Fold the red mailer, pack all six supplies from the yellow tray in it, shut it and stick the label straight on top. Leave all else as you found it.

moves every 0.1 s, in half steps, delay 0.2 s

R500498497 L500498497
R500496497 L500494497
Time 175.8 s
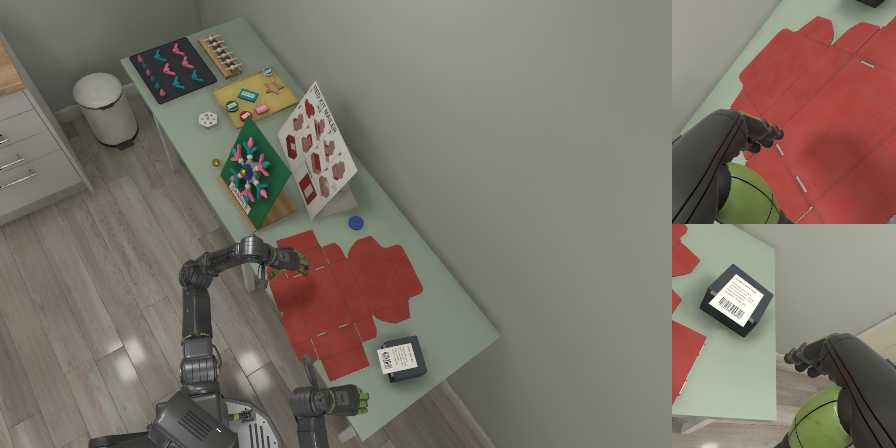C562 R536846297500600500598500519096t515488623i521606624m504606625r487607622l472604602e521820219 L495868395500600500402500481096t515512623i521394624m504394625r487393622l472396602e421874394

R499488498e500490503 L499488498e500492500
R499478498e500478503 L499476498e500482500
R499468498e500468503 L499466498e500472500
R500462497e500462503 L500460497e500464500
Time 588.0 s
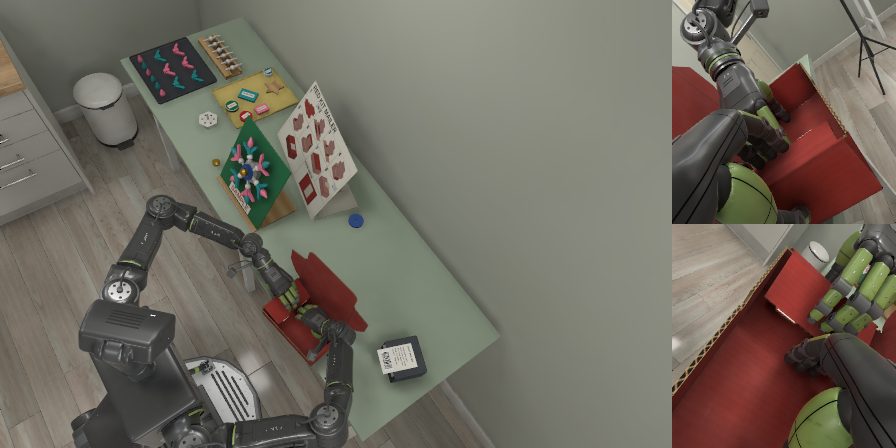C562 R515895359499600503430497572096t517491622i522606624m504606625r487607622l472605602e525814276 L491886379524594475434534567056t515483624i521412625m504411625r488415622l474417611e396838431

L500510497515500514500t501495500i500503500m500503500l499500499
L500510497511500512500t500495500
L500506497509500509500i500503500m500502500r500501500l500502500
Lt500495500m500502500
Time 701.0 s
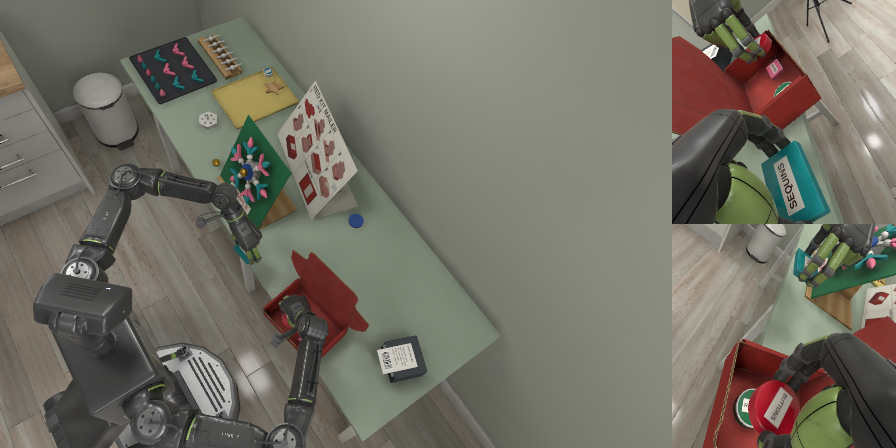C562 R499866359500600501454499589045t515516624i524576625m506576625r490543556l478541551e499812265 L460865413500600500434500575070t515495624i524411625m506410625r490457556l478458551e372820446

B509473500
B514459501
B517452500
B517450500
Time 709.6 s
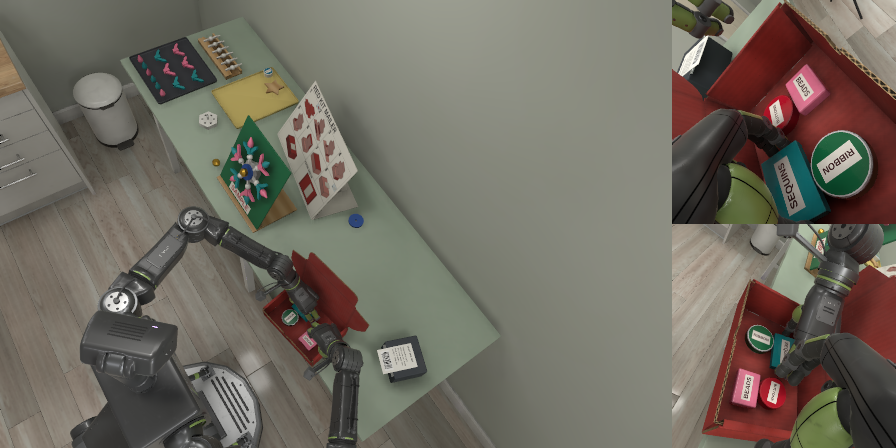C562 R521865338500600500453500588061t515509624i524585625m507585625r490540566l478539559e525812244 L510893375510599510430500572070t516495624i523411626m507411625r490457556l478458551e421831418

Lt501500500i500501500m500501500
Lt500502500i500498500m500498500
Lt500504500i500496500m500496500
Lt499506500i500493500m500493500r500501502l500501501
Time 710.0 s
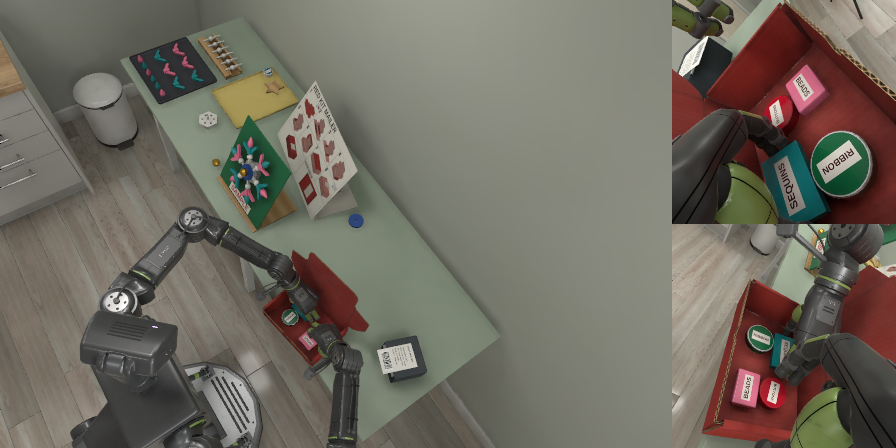C562 R521865338500600500453500588061t515509624i524585625m507585625r490540566l478539559e525812244 L510893375510599510430500572071t516496624i524410626m507410625r490457556l478458551e421831418

Lm500495500r500502506l501502505
Li500498500r500501505l500501504
Ll501502504
Lt500499500r500500502l500501504
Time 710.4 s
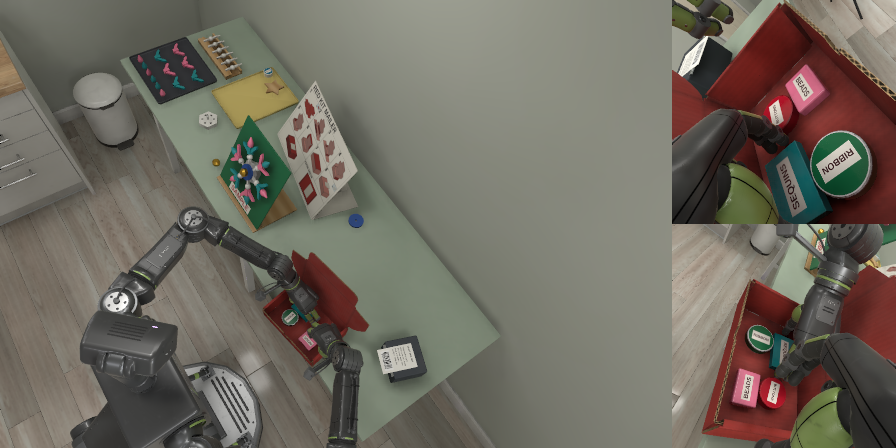C562 R521865338500600500453500588061t515509624i524585625m507585625r490540566l478539559e525812244 L509893375510599510430500572084t515503624i524404626m507404625r490459558l478460552e421831418

Lt500499500m499500500r500500502l501501504
Lr500500502
Lr500500502
Lr500500502
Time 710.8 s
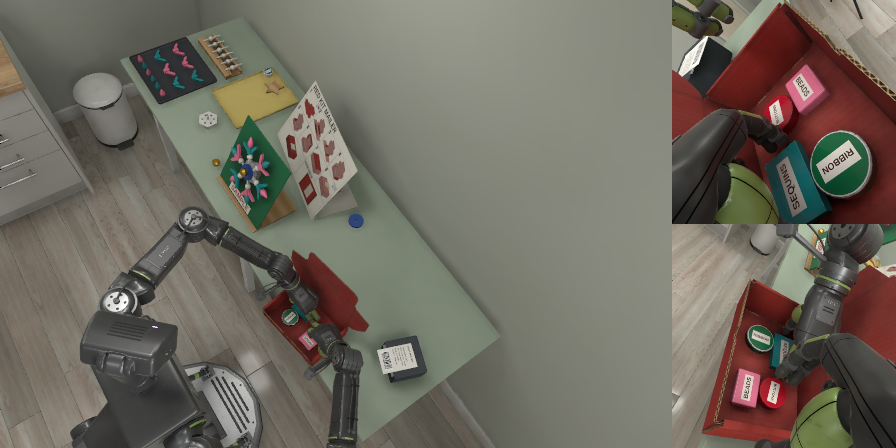C562 R521865338500600500453500588061t515509624i524585625m507585625r490540566l478539559e525812244 L509893375510599510430500572084t515503624i524404626m507404625r490459562l479461558e421831418

L497492500r500500502
L496482498
L494466499r500501501
L492454499498500501500e500472503
L487444499t500499500i500501500m500501500
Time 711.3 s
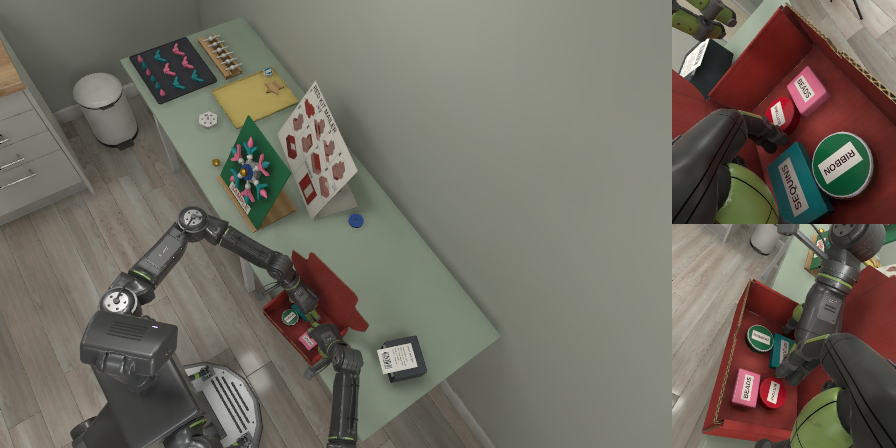C562 R521865338500600500453500588061t515509624i524585625m507585625r490540566l478539559e525812244 L509891375510599510430500572084t515503624i524404626m506404625r490459565l479461559e421830418

L483436500498500504500
L477436506496500505500t500497501i500499500
L473440510495502506500t500492501i500502500m500504500r500500499l500499499
L465450520495502506500t500496500i500504500m500505500r500499500l500500501
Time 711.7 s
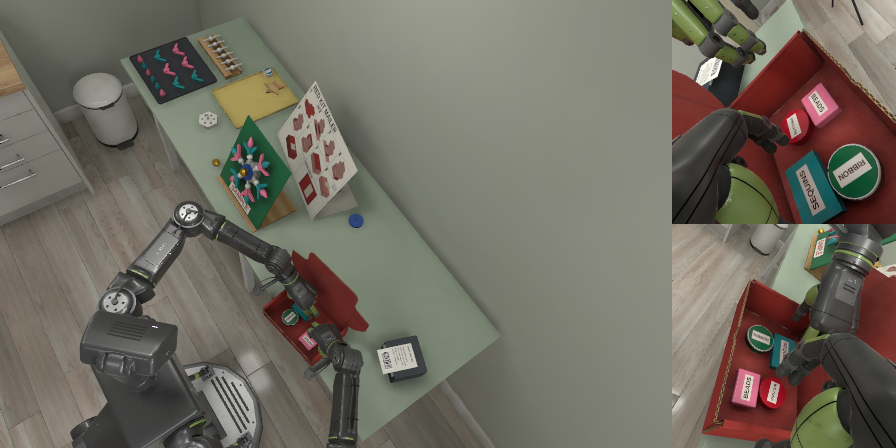C562 R521865338500600500453500588061t515509624i524585625m507585625r490540566l478539559e525812244 L507880375509599509430500572082t515502624i524405626m506404625r490460566l479461559e419824420

L458464527493502505500r500500501l500500501
L451476538495502503500t500499499i500503500m500505500r500500501
L444480545496502505500t500497500i500504500e450494516
L440482547496504505500t500496500m500505500e444494515
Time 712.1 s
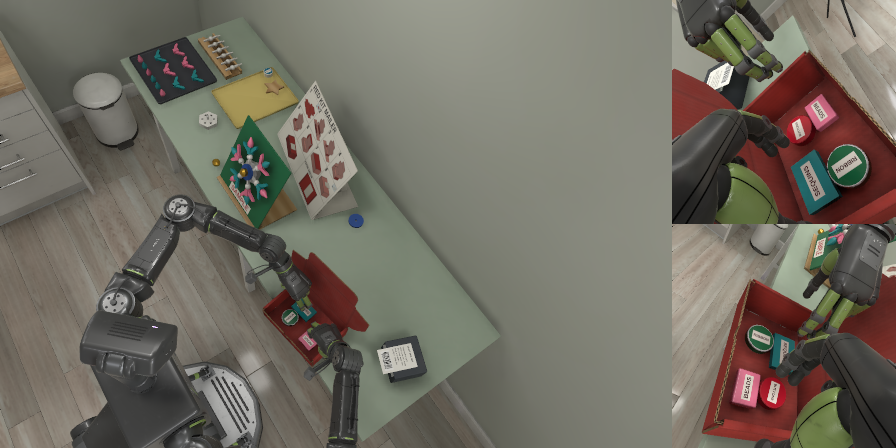C562 R521865338500600500453500588061t515509624i524585625m507585625r490540566l478539559e525812244 L500870378505600505431500572073t515497625i524408626m506409625r490460566l479461560e412821422

L442484546496504505500t500495500i500504500m500504500e448498513
L449488541496502505500i500503500m500505500
L462490529496502505500t500496500i500504500
L476498517i500504500
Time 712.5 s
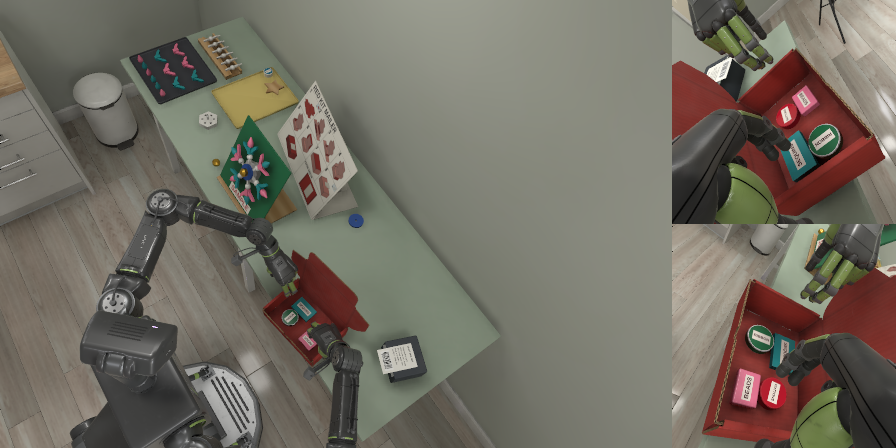C562 R521866338500600500453500588061t515509624i524585625m507585625r490540566l478539559e525812244 L488866388502600502433500574065t515493624i524412626m506414625r490460566l479461560e400820426

L490496507t500499500i500499500
Lt500495500i500501500m500503500r500500499l500500499
Lt500499500i500502500m501500500r500500499l500500499
Lt500496500m500502500
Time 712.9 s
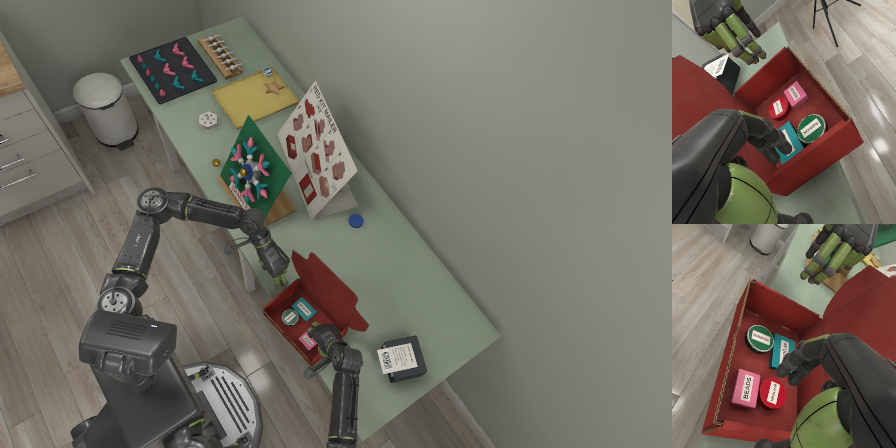C562 R521866338500600500453500588061t515509624i524585625m507585625r490540566l478539559e525812244 L482865393500600500433500575057t515489624i523416626m506417625r490460566l479461560e395820427

Lt500502500m500499500r500500501l500500501 B498504500
Lr500500501l500500501 B494514500
B488529500
B483541500
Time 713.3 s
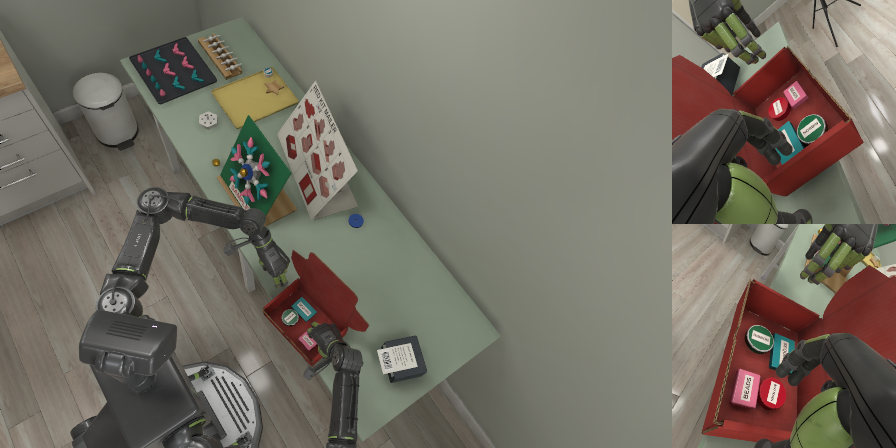C562 R521866338500600500453500588061t515509624i524585625m507585625r490540566l478539559e525812244 L482865393500600500433500575053t515486624i523417626m506419625r490460566l479461559e394820427

B480548500
B479548500
B482541500
B488529500
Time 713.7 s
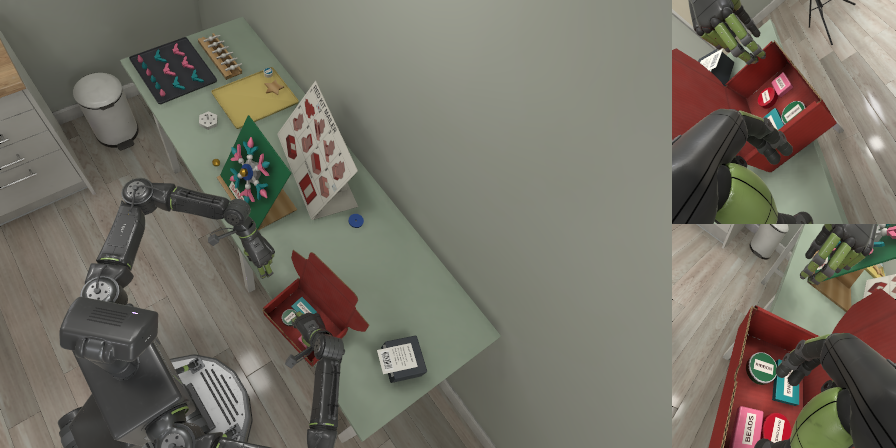C562 R506865348500600500453500589061t515509624i524585625m507585625r490540566l478539559e511812253 L467865402500600500433500575056t515488624i523418626m506418625r490460566l479461560e379820436

B494513500
B499504500
B501504500
B501510500
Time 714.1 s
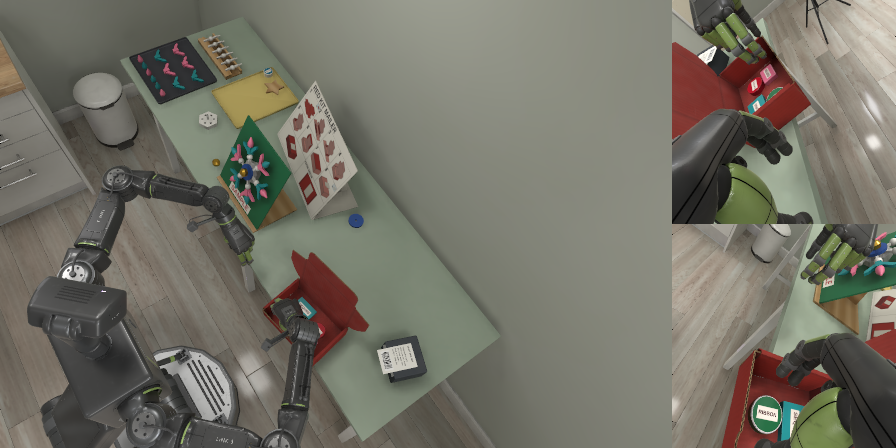C562 R493865356501600500453501588061t515509624i524585625m507585625r490540566l478539559e498812260 L454865410500600500433501575056t515488624i523418626m506418625r490460566l479461560e368820443

B500517501
B500523501
B501528500
B501532500
